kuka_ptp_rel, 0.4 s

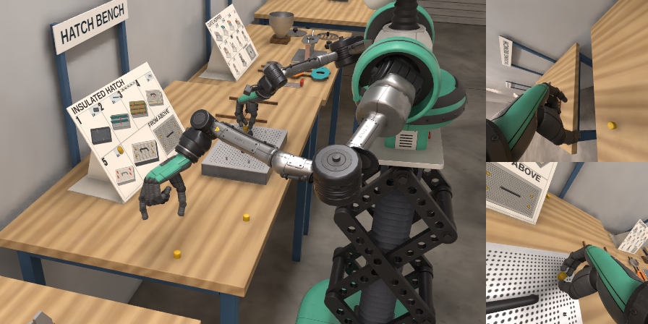R joints 52 50 -68 115 24 -90 91, 478 -195 67, 1 0 -100, 86 -51 1, 16, tips 15 30 124, 24 63 125, 6 59 122, -10 41 65, -22 39 57. L joints 34 65 -33 103 24 -87 50, 496 476 140, -13 35 -93, -85 -52 -7, 44, tips 15 -6 124, 15 -87 126, 6 -44 74, -10 -40 66, -21 -39 59. Torso joints 306. Base. Camera 61 1415 831, 22 -85 -48, -96 -26 1

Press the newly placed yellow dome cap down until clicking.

R: PTP_REL {A1 0.00, A2 0.00, A3 0.01, A4 0.09, A5 -0.03, A6 -0.08, A7 0.03}
R: GRIP(24.8)
R: SET_thumb({thumb_x -0.2, thumb_y -1.7, thumb_z -0.3})
R: SET_index({index_x 0.3, index_y 2.5, index_z 0.2})
R: SET_middle({middle_x 1.0, middle_y 8.8, middle_z 2.9})
R: SET_ring({ring_x 0.1, ring_y 0.0, ring_z 0.9})
R: SET_little({little_x 0.9, little_y -0.1, little_z 1.7})
L: PTP_REL {A1 -0.08, A2 0.10, A3 0.06, A4 0.08, A5 0.06, A6 0.04, A7 0.04}
L: GRIP(44.0)
